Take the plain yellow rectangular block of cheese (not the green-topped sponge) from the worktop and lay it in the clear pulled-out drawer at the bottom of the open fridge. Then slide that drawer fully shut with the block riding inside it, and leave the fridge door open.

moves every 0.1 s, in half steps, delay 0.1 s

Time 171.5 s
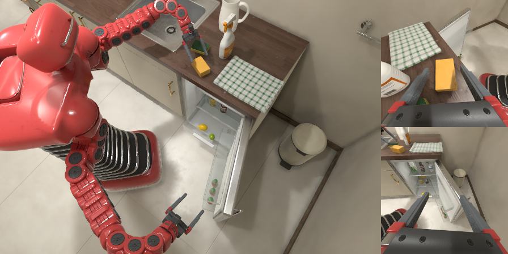C567 R499748276552558563573508432080e422721257 L508767467538563433413501451080e434730503

L504534493501500501500
L508552488
L506560483e513538488
L505558485
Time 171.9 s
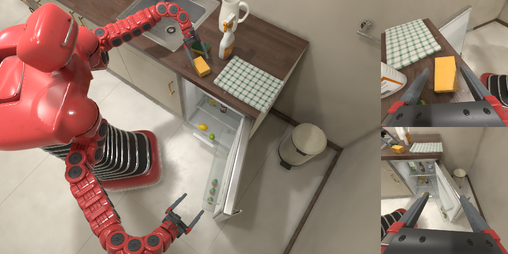C567 R499748276552558563573508432080e422721257 L510774466538564433413500451080e435732502

Re504500499 L505548487501500501500e512554483
L502538493e512548486
L502526493e509540486
L500514497
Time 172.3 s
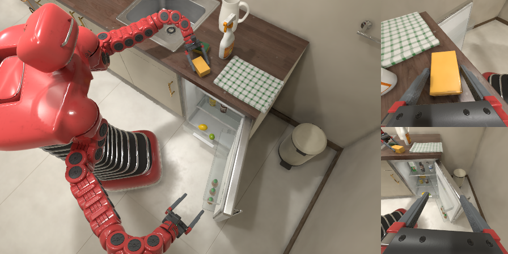C567 R499748276552558563573508432080e422721257 L511783464537564433413500451080e437741499

hold
hold
L497498500500500500479
hold
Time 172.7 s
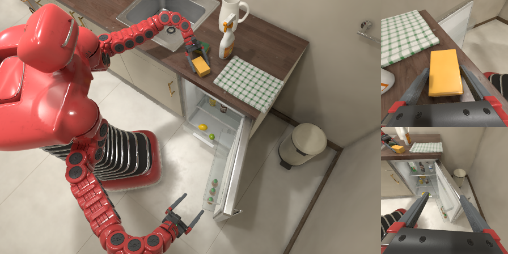C567 R499748276552558563573508432080e422721257 L511785463537564433413500451079e437743498

hold
hold
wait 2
L509480492496506498494
L521462478489510497500
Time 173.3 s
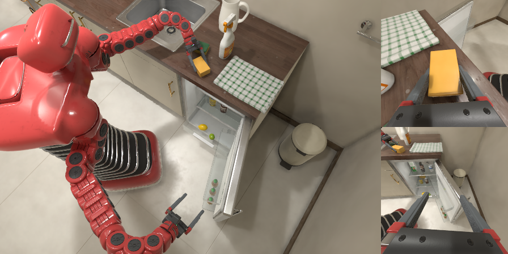C567 R499748276553558563573508432080e422721257 L511784463536564432412499452063e438743498

L540444452481510488500
L549442432477504481500
L540456435482498481500
L526472454491494487500
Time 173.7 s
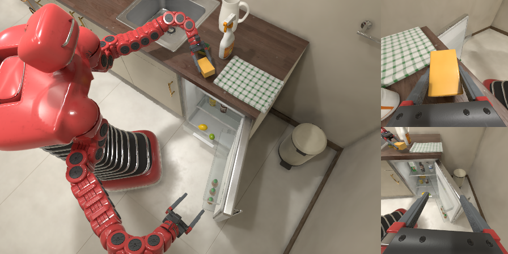C567 R499748276552558563573508432080e423721257 L518776454538554425410501456063e444745497

R496498501 L515486469495490491500
L512486469496492493500e497518467
L511486468499494493500e509542445
R497498500 L512490472497492494500e521560431
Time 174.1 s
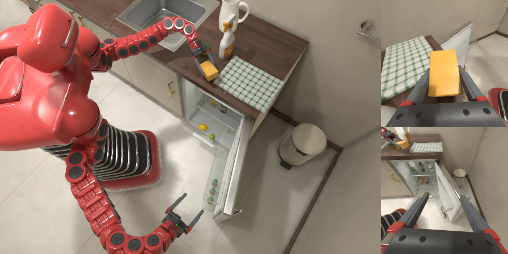C567 R499748276553558562573508432080e422722257 L522773447544549425413505451063e443748491

L512496472496490496500e524562423
L514498468494486497500e523552410
L517496457497484497500e528544389
L516498447497482500500e527534376
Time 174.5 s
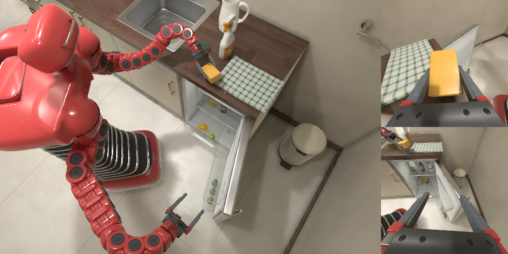C567 R499748276552558563573508432080e422722257 L525772442551546428417506445062e447758477

L518500440499480501500e524524376
L514502435498478504500e516516373
L510504431498476504500
L504504428500474506500
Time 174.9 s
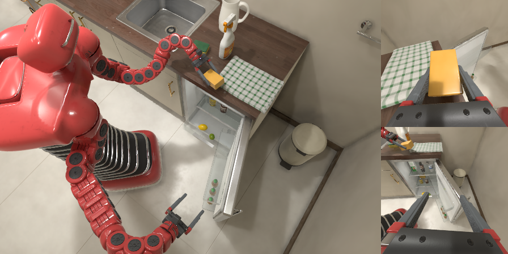C567 R499748276552558563573508432080e422722257 L528772432560546435425505434062e451763455

L498506422501472507500
L492510415503468509500
L485510410501468510500
L480510414502470511500
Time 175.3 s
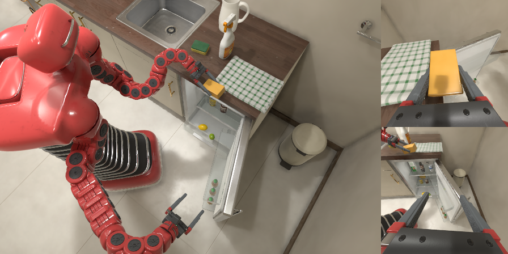C567 R499748275552558563573508432080e422722257 L527774418570549448439502421062e449765429

L477506426504476510500e464500388
L481504441503482509500e469496414
L486500461501486504500
L492500480
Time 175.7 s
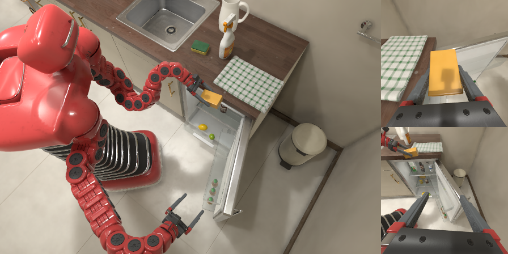C567 R499748275552558563573508432080e422722257 L524776405573554459451500413062e443766408

R498496504 L495498491
hold
hold
hold
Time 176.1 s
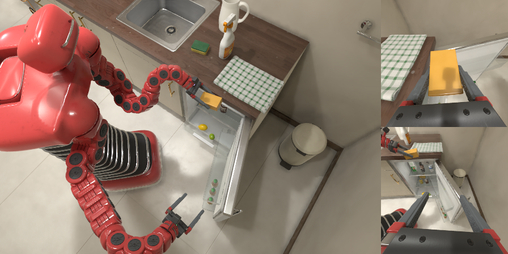C567 R499748276553558563573508432080e422722257 L523777403574555461453500412062e441766404

R497498500
R497500500 L499500501
R497508503e501506499 L499506501e501510499
R497516503e500516500 L497516503e501518499
R497524503e501526499 L496524501e503528500
R499530501e503534500 L497530500e503534500
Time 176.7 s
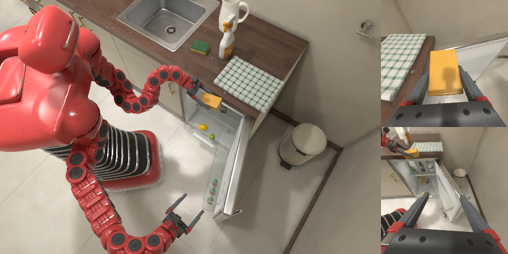C567 R499750276552558563573508432080e422723257 L523778403574555461453500412062e441767404

R499540501e503542500 L497538500e503542500
R496548501e501550499 L497546503e501550499
R496554501e501556499 L497554503e500556500
R496560501e501562501 L497560503e497560500
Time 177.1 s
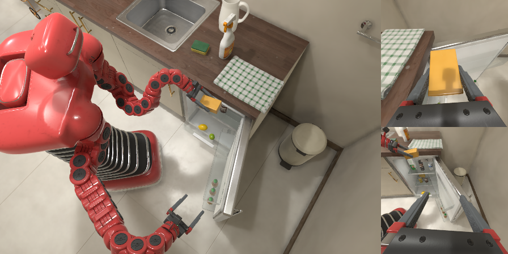C567 R499758276552558563573508432080e422731257 L523786403574555461453500412062e441775404

R497560503e503562500 L497560500e497560500
R497554503e503556500 L499552501e500554500
R497548503e503550500 L499546501e503550500
R499550501e503550500 L497548503e503550500
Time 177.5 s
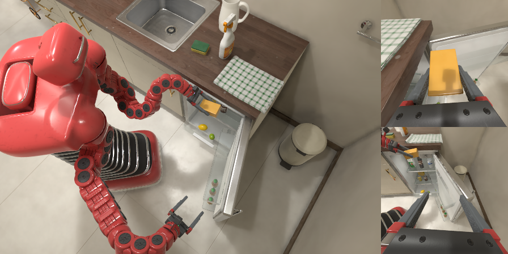C567 R499769276552558563573508432080e422742257 L523797403574555461453500412062e441786404

R499550501e503552500 L496548501e500552500
R499546501e503550500 L497546500e500550500
R497542503e503546500 L499542501e503546500
R497544503e503548500 L499544501e503548500
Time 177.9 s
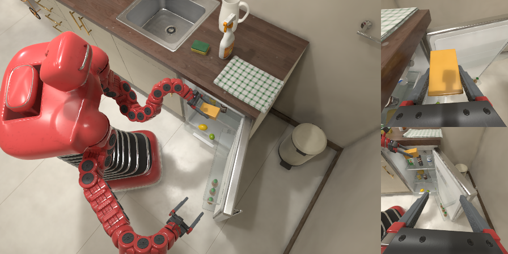C567 R499778275553558563573508432080e422751257 L523807403574555461453500412062e441795404

R497548503e503552500 L497548503e503552500
R499552501e503554500 L496550501e500554500
R499548501e503552500 L497548500e500552500
R497548503e503550500 L499548501e500550500
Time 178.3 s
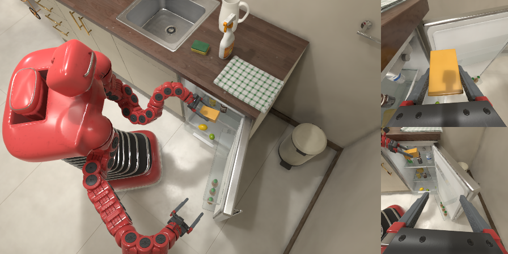C567 R499788276552558563573508432080e422761257 L523816403574555461453500412062e441804404

R497546503e503550500 L499546501e501550501
R497546503e501548499 L497544503e501548501
R499540501e501542499 L497538503e503544500
R499544501e501544499 L499542501e501546499
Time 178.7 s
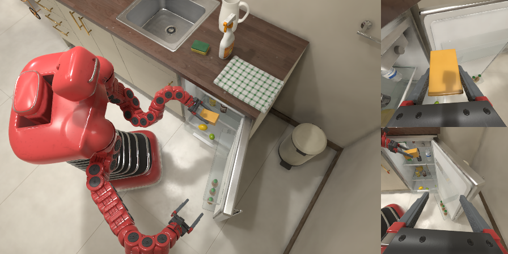C567 R499797276552558563573508432080e422770257 L523825403574555461453500412062e441814404

R497544500e501548499 L499544501e501548499
R499548501e501552499 L497548500e501552499
R499548501e501552499 L497548500e500552500
R497546503e503548500 L497546500e500548500
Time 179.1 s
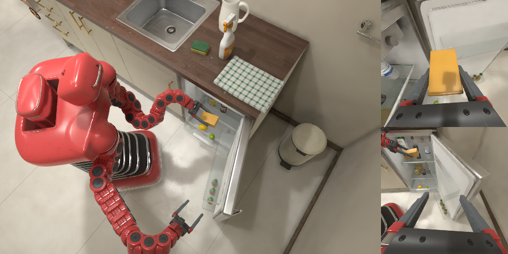C567 R499806276553558563573508432080e422779257 L523834403574555461453500412062e441822404

R496542501e500544500 L499542501e500544500
R496544501e501546499 L497542503e503546500
R499544501e501548499 L497542503e503548500
R499548501e503552500 L499546501e503552500
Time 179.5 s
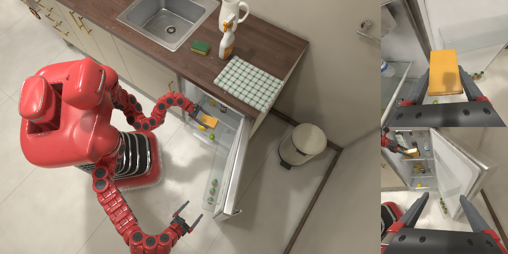C567 R499814276552558563573508432080e422787257 L523843403574555461453500412062e441831404

R499548501e503552500 L499548501e503552500
R499550501e501554499 L499550501e500554500
R499548501e503550500 L499548501e500550500
R499546501e503548500 L499546501e500550500
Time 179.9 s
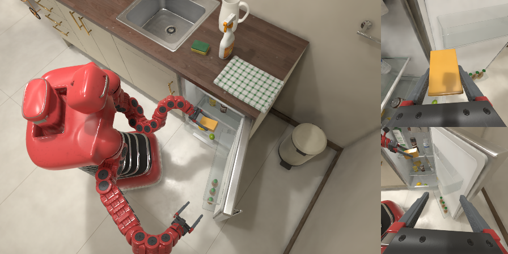C567 R499824276552558563573508432080e422797257 L523852403574555461453500412062e441841404

R497548503e500550500 L497546500e500550500
R497542503e500546500 L497540500e503546500
R499540501e501544499 L497538500e503544500
R499534501e503538497 L499534501e504540499
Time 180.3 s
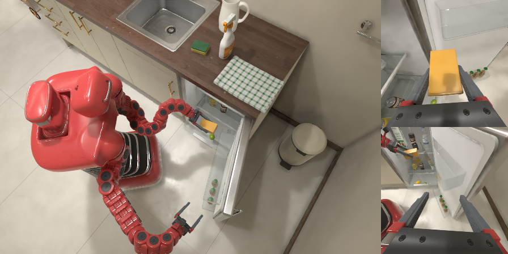C567 R499833276553558563573508432080e422806257 L523861403574555461453500412062e441850404

R499530501e503534497 L499530501e506536500
R497522500e501526499 L499520501e503528500
R497512500 L499512501e503518500
hold
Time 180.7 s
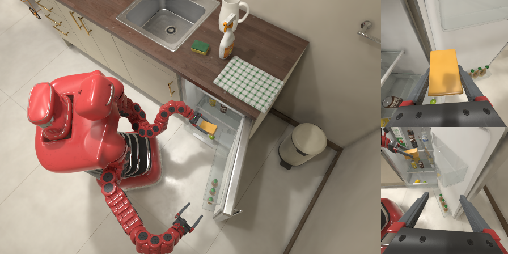C567 R499839276552558563573508432080e423812257 L523867403574555461453500412062e441856404

R499500501
hold
hold
hold
hold
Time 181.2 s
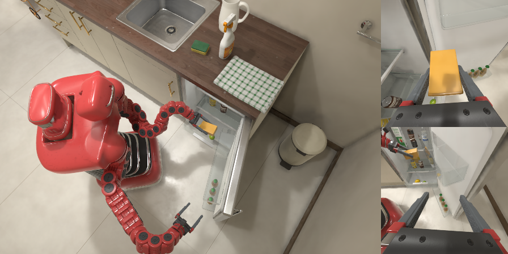C567 R499840276552558563573508432080e423813257 L523868403574555461453500412062e441857404

R497500500 L497500500
R499508501e501512499 L497508500e500512500
R499522501e501524499 L499520501e500524500
R499536501e501538501 L499534501e501538501
R499548501e500550500 L499546501e500548500
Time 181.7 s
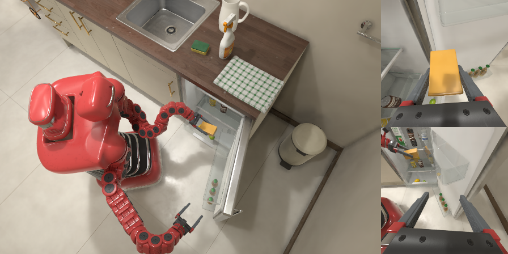C567 R499843276552558563573508432080e423815257 L523871403574555461453500412062e441859404

R499554501e500556500 L499554501e497554500
R499552501e501554501 L499552501e497552500
R497550503e500552500 L499550501e500552500
R497548503e501552499 L499546501e500550500
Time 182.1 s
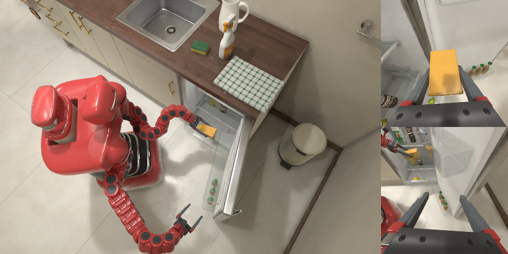C567 R499853276553558563573508432080e422825257 L523881403574555461453500412062e441869404

R499544501e503548500 L497542500e500546500
R499540501e503544500 L497540500e500544500
R499538501e501542499 L499538501e501542499
R499542501e501546499 L499542501e503546500
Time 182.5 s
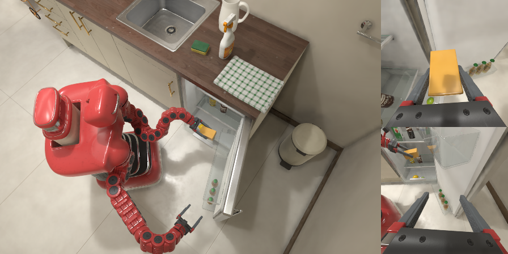C567 R499862276552558563573508432080e422834257 L523890403574555461453500412062e441877404

R499544501e501548499 L499542501e503548500
R499548501e501550499 L499548501e500552500
R499546501e500548500 L499544501e501548499
R499548501e501550499 L499546501e500550500
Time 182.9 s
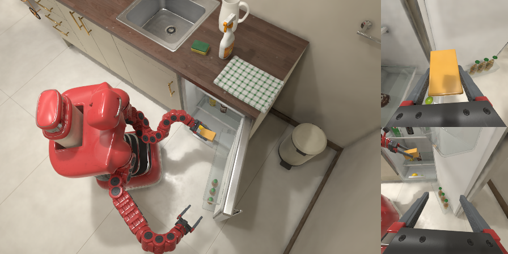C567 R499870276552558563573508432080e423842257 L523899403574555461453500412062e441886404

R499544501e501548499 L499542501e503548500
R499544501e501548499 L499546501e500550500
R499540501e501544499 L499542501e503546500
R499532501e501538499 L499532501e506540500
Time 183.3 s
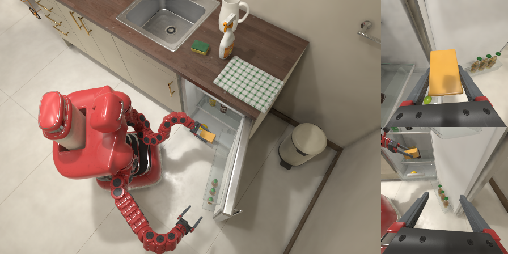C567 R499879276552558563573508432080e423851257 L523908403574555461453500412062e441895404

R499520501 L497518500e506526500
hold
hold
L499498501
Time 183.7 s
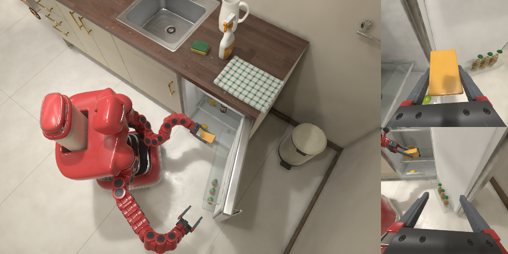C567 R499883276552558563573508432080e423856257 L523911403574555461453500412062e441900404

hold
hold
L503508521501492501500
L507522546500484503500
L511542580500474506500
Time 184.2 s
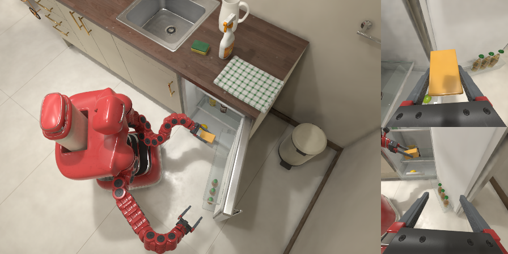C567 R499883276552558563573508432080e423856257 L524913405575555463456500410062e441901404

L515556604501466507500
L517562618503460509500
L516566619503460509500
L516566622503458509500
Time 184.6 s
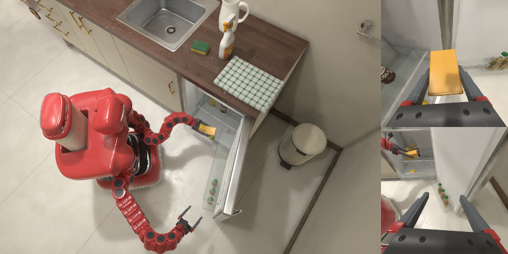C567 R499883276552558563573508432080e423856257 L527923423578559479475499403062e441905408

L513566622501460507500
L514564621503462506500
L512568612503468506500
L508584585501480504500
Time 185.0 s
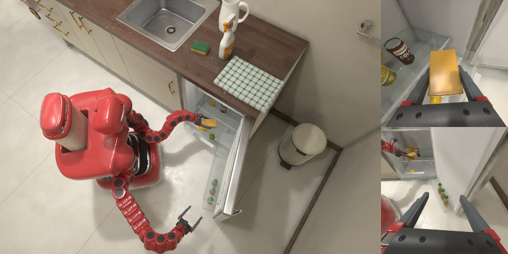C567 R499883276552558563573508432080e422856257 L530936445578563499500500400062e442911415

L502604552
L499620523e474574527
L503622509e471582527
L518618502
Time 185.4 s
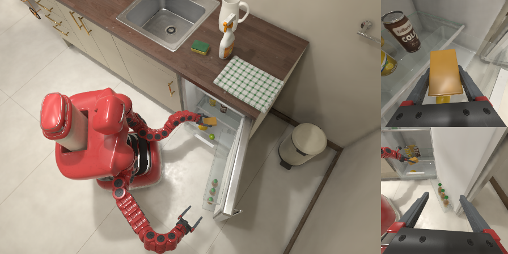C567 R499883276553558563573508432080e422856257 L531955454576564504506500400062e441921422

L540608501
L562588502499500499500
L571570502
L571556502
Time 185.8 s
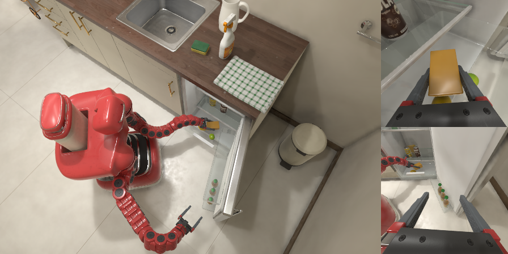C567 R499883276552558563573508432080e423856257 L540975455576565505506500400062e442931429

L566546504
L558542503
L549536503
L537526504
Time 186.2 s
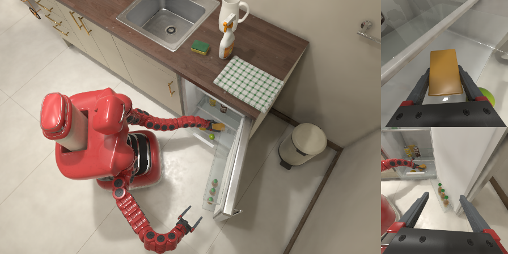C567 R499883276552558563573508432080e422856257 L552985455577564505506500400062e451931442

L528516504e536486527
L515504505e522494512
Le511498503
hold
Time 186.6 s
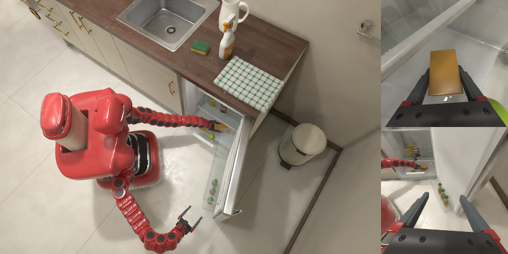C567 R499883276552558563573508432080e422856257 L557989456577564504506500400062e458928448

hold
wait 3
L503494500
hold
hold
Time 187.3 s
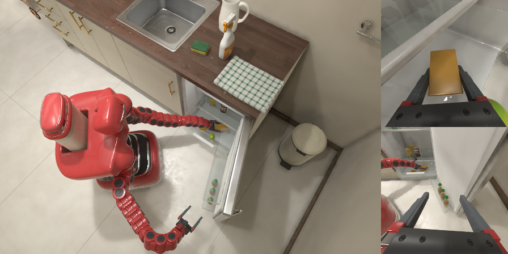C567 R499883276552558563573508432080e422857257 L557989456577564504506500400062e458928448

L499498499
hold
hold
hold
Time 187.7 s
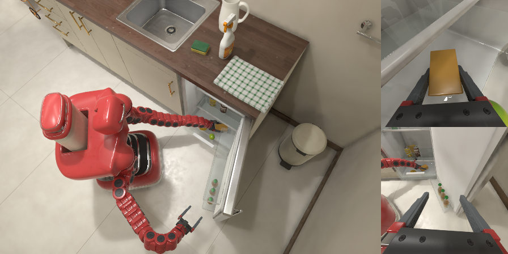C567 R499883276552558563573508432080e422856257 L557989456577564504506500400062e458928448

hold
L500500500
L500504500
L499506501
L497506500
L499506499
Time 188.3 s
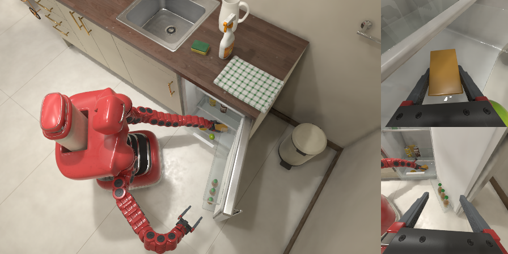C567 R499883276552558563573508432080e422857257 L557990456577564504506500400062e459928448

L500506500
L500506500
L500496500
hold
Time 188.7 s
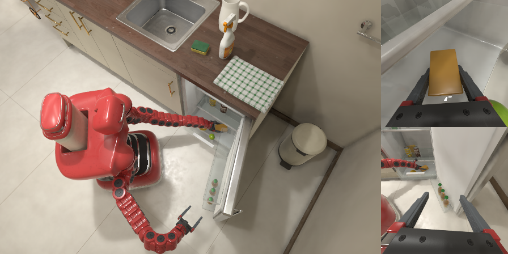C567 R499883276553558563573508432080e422856257 L557991456577564504506500400062e459928449

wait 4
L499496501500500500515
L499498501500500500514
hold
hold
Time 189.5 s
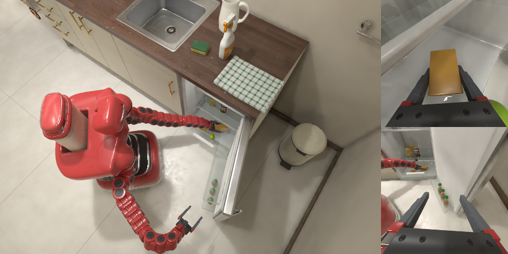C567 R499883276552558563573508432080e422857257 L557991456576564504506500400062e459928448

hold
L499498499
hold
L487488498
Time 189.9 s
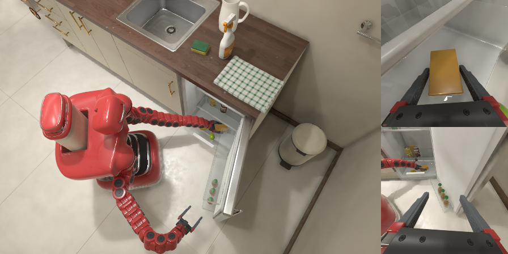C567 R499883276552558563573508432080e422856257 L557991456576564504506500400076e459928448

L470472498
L446454495
Re499500501 L434440493e433514431
L427432497e439498423
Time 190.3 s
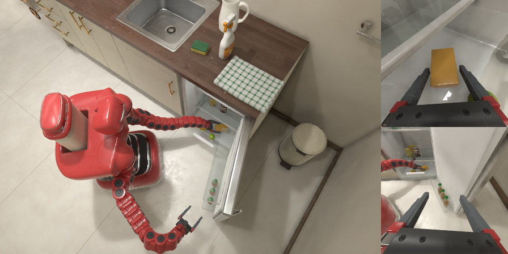C567 R499883276552558563573508432080e422857257 L551986455576564504505500400076e452932443

L425430502
L424434500
L425440499e457494445
R499496501 L443454498e467500465
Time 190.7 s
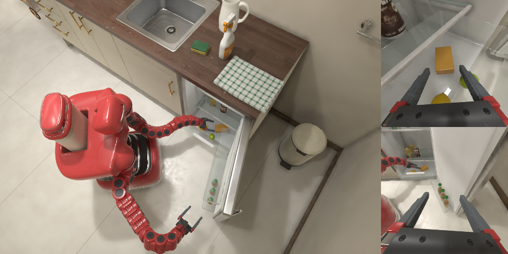C567 R499883276552558563573508432080e422856257 L537973455577564504506500400076e442932429

L472472496e484502485
hold
L500496500
R499498501
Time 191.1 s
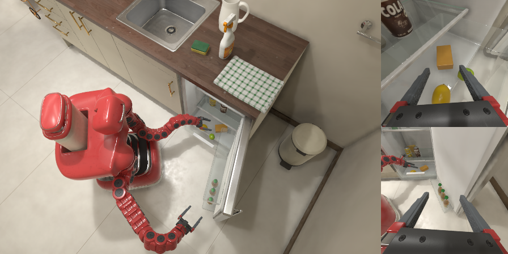C567 R499883276552558563573508432080e423856257 L531969454576564504506500400076e437932425

hold
R500492503 L500490500
R500476500e503480500 L500476500e501480499
R499458501e501462499 L501458501e501462499
R499444501e501448499 L501446501e501450501
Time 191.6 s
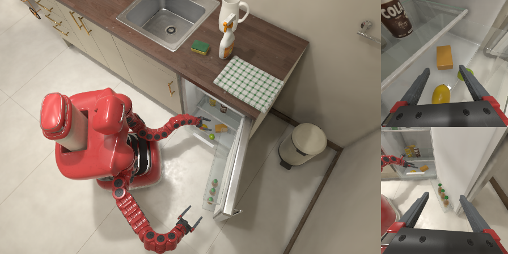C567 R499882276552558563573508432080e423856257 L531968454576564504506500400076e437931425

R499442501e500446500 L499444501e501448501
R500448500e500450500 L500450500e500450500
R499464501e500464500 L500464500e499462501
L500484500
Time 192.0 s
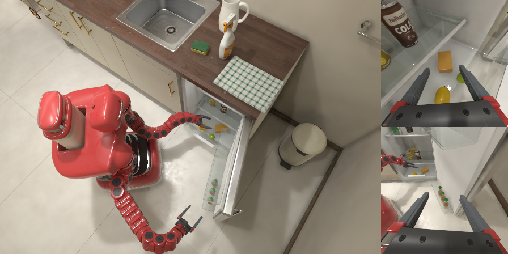C567 R499872276553558563573508432080e423846257 L531958454576564504506500400076e437921425

hold
hold
hold
hold
